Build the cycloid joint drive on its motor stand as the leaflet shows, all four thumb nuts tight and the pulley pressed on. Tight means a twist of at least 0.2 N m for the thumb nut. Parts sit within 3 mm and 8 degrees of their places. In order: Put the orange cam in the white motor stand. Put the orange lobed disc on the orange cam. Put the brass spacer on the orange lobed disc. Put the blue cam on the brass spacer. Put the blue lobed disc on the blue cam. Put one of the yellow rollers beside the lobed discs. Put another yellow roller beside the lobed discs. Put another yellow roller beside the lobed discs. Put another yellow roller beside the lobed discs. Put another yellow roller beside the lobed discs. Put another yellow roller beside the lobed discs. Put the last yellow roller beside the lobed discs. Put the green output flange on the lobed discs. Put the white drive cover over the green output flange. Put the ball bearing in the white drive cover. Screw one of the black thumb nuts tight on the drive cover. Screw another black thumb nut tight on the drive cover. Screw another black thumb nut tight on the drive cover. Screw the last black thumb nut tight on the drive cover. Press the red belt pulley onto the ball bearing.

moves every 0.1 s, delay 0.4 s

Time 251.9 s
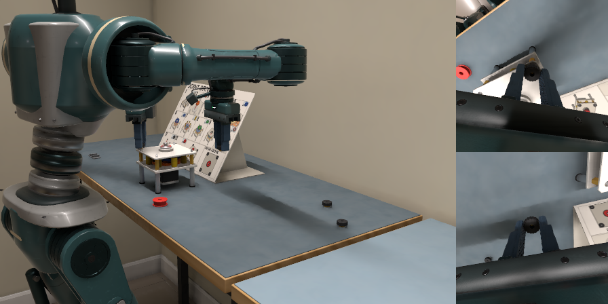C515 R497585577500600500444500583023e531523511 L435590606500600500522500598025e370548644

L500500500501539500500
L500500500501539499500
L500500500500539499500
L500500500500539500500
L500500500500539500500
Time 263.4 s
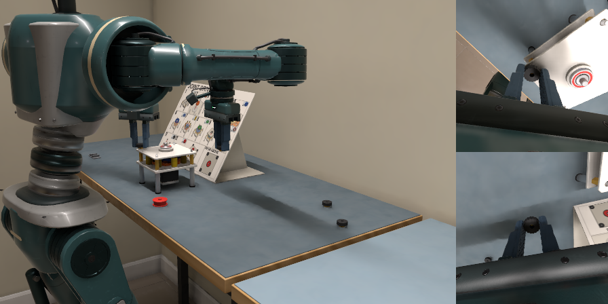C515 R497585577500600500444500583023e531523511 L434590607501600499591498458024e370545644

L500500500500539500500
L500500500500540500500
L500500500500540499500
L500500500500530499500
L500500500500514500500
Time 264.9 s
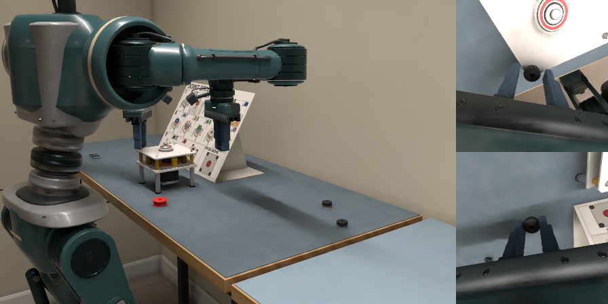C515 R497585577500600500444500583023e531523511 L435590607501600498489498401038e370542645

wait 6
L500500500500493500500
L500500500500481500500
L500500500500472500500
L500500500500470500500
L500500500500470501500
L500500500500469501500
L500500500500469500500
L500500500500470500500
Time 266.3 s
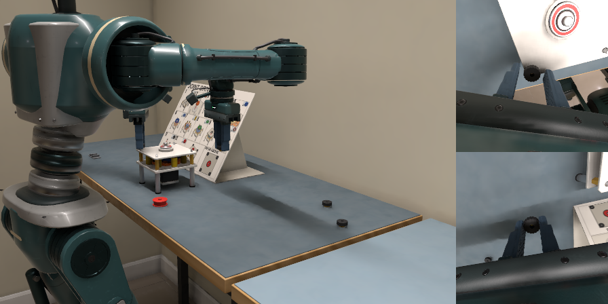C515 R497585577500600500444500583023e531523511 L434590607501600498520498402038e369543645

L500500500500470500500
L500500500500470500500
L500500500499470500500
L500500500499470501500
L500500500500469501500
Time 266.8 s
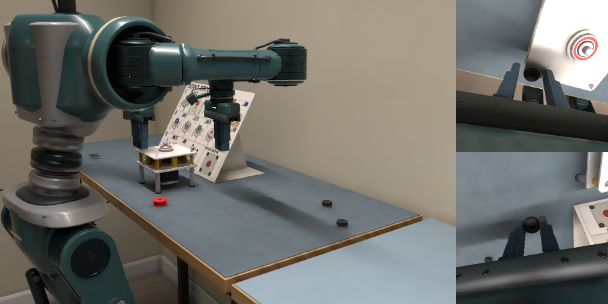C515 R497585577500600500444500583023e531523511 L434590607501600499570498429038e369545644

L500500500500470500500
L500500500500470500500
L500500500500470500500
L500500500500470500500
L500501500500469501500
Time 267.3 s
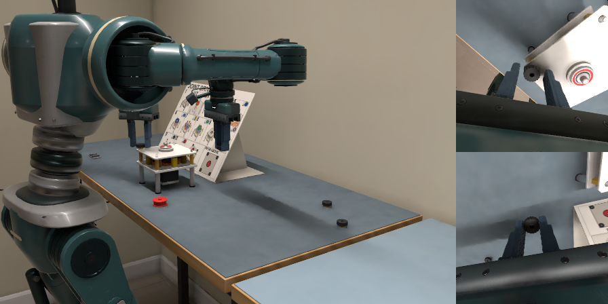C515 R497585577500600500444500583023e531523511 L434590607501600499598498479038e369547644

L500501500500469501500
L500500500500470500500
L500499500500470500500
L500500500500470500500
L500500500500470500500
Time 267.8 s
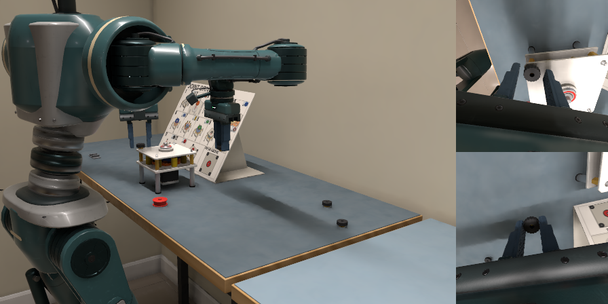C515 R497585577500600500444500583023e531523511 L435590606501600500593499537038e370550643

L500500500499470501500
L500500500499470501500
L500500500500469500500
L500500500500470500500
L499500500500477500500
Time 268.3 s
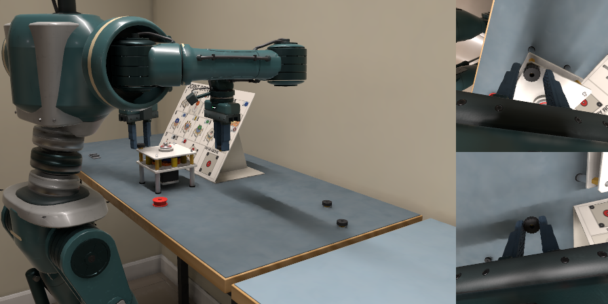C515 R497585577500600500444500583023e531523511 L435590606501600500558499581038e370552642

L499500500500489500500
L500500500
hold
hold
hold
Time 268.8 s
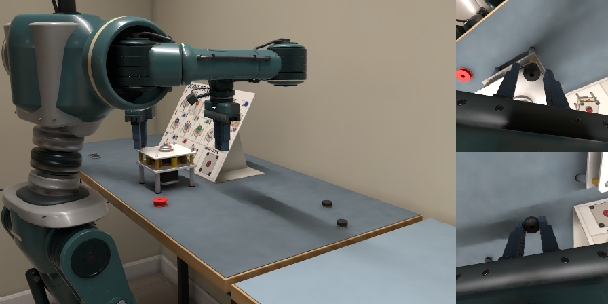C515 R497585577500600500444500583023e531523511 L435590606501600500512500599038e370554641

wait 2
L500500500500500500497
hold
L500500500500500500497
hold
L500500500500500500497
hold
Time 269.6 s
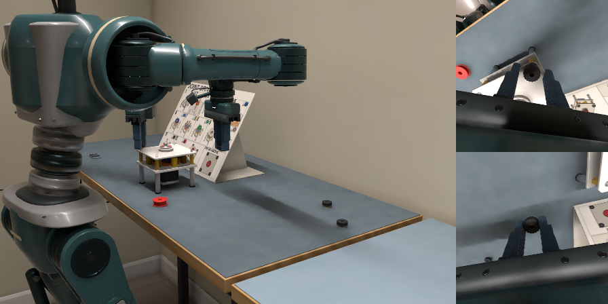C515 R497585577500600500444500583023e531523511 L435590606501600500511500599035e370554641

L500500500500500500497
hold
L500500500500500500497
hold
L500500500500500500497
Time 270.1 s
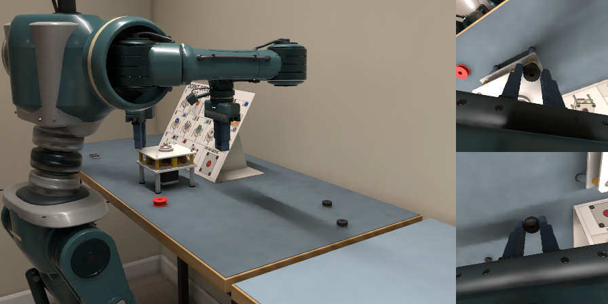C515 R497585577500600500444500583023e531523511 L435590607501600500511500599026e370554641

hold
L500500500500500500497
hold
hold
L500500500500500500497
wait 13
L500500500500509500500
L500500500500525500500
L500500500500536500500
L500500500500539500500
L500500500500539499500
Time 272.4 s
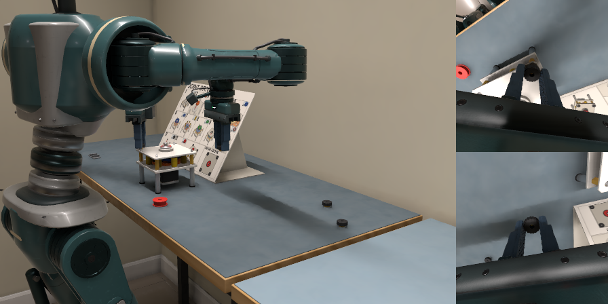C515 R497585577500600500444500583023e531523511 L435590606501600500513500599024e370554641

L500500500501539499500
L500500500501539500500
L500500500500539500500
L500500500500539499500
L500500500500539499500
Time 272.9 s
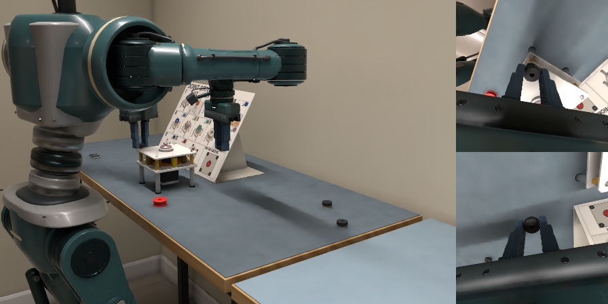C515 R497585577500600500444500583023e531523511 L435590606501600500572499569024e370551642

L500500500500540500500
L500500500500539500500
L500500500500539499500
L500500500500539499500
L500500500500539499500
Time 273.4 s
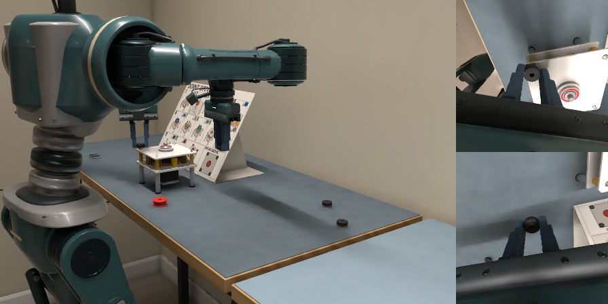C515 R497585577500600500444500583023e531523511 L434590607501600499600499502024e369548643

L500500500500540499500
L500500500500540499500
L500500500500539499500
L500500500500539500500
L500500500500539500500
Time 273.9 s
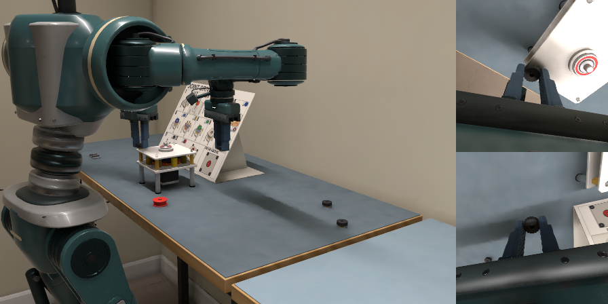C515 R497585577500600500444500583023e531523511 L434590607501600498574498433024e369546644

L500500500500539499500
L500500500500530499500
L500500500500514500500
L500500500500504500500
hold
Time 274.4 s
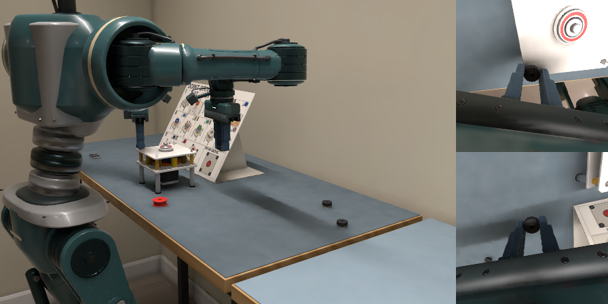C515 R497585577500600500444500583023e531523511 L434590607500600498509498400024e370544645

hold
L500500500500500500514
hold
hold
hold
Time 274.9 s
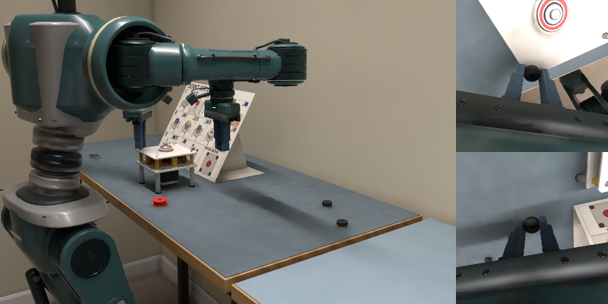C515 R497585577500600500444500583023e531523511 L435590607501600498488498401024e370544645

hold
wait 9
L500500500500493500500
L500500500500481500500
L500500500500472500500
L500500500500469501500
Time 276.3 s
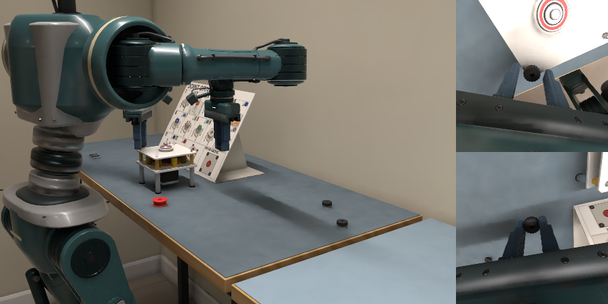C515 R497585577500600500444500583023e531523511 L435590607501600498488498401038e370544645

L500500500500470501500
L500500500500470500500
L500500499500470500500
L500500499500470500500
L500500500500470500500
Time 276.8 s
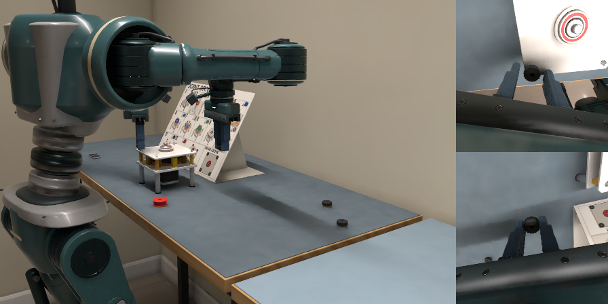C515 R497585577500600500444500583023e531523511 L434590607501600498536498407038e369545644

L500500500500469500500
L500500500499469500500
L501500500499470500500
L501500501500470501500
L500500500500470501500
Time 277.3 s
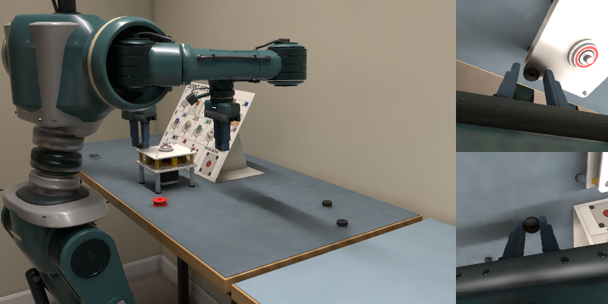C515 R497585577500600500444500583023e531523511 L434590607502600499581498442038e369547644

L499501500500470500500
L499500500500470500500
L500500500500469501500
L500500500500469501500
L500500500500470500500
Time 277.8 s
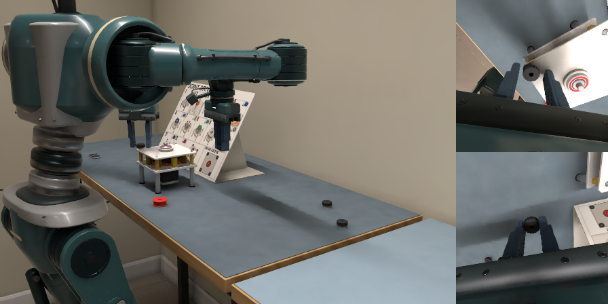C515 R497585577500600500444500583023e531523511 L435590606502600499600498496038e369549643

L500500500500470500500
L500500500500470500500
L500500500500470500500
L500500500500470500500
L500500500499470501500
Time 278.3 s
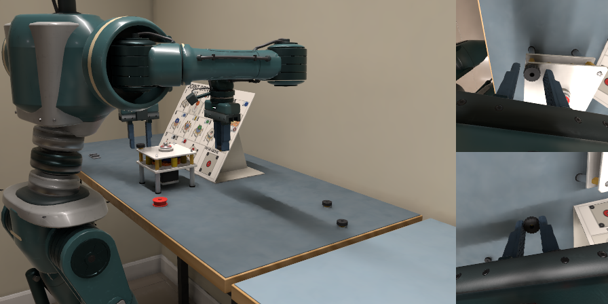C515 R497585577500600500444500583023e531523511 L435590606502600500586499552038e370552642

L500500500499470501500
L500500501500470500500
L500500500500470500500
L500500500500476500500
L500500500500489500500
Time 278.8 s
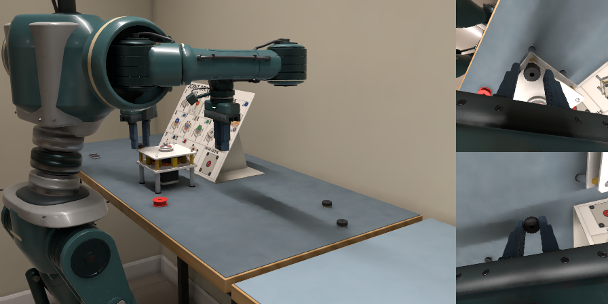C515 R497585577500600500444500583023e531523511 L435590606501600500543500590038e370554641

hold
hold
hold
hold
hold
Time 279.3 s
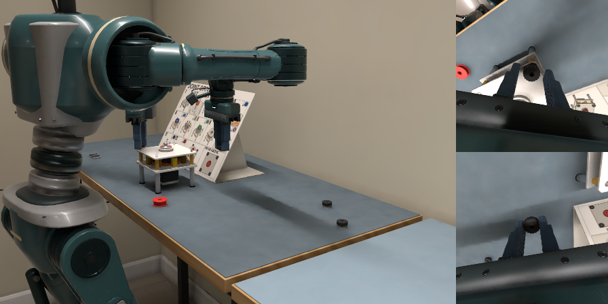C515 R497585577500600500444500583023e531523511 L435590606501600500512500599038e370556640

hold
L500500500500500500497
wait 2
L500500500500500500497
hold
L500500500500500500497
hold
L500500500500500500497
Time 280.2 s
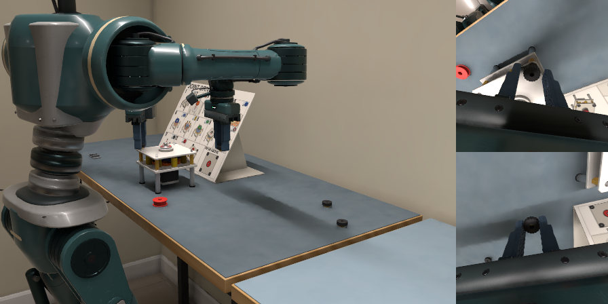C515 R497585577500600500444500583023e531523511 L435590606501600500512500599032e370556640

hold
L500500500500500500497
hold
L500500500500500500497
hold
